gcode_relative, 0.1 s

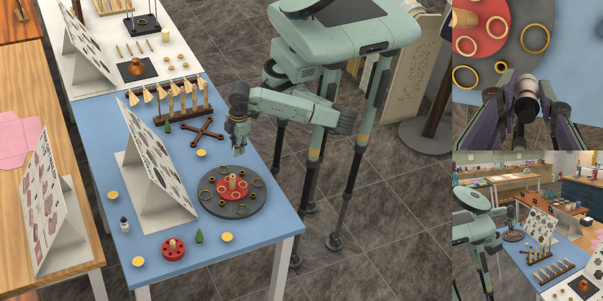R 486 194 120, 0 0 -100, 21 -98 0, 24. Base. Camera 1065 1433 1430, -29 -66 -70, -93 38 2

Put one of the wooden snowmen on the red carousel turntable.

G91 G1 X1.1 Y14.2 Z-2.1 A-0.2 B0.0 C-0.3 S18.7
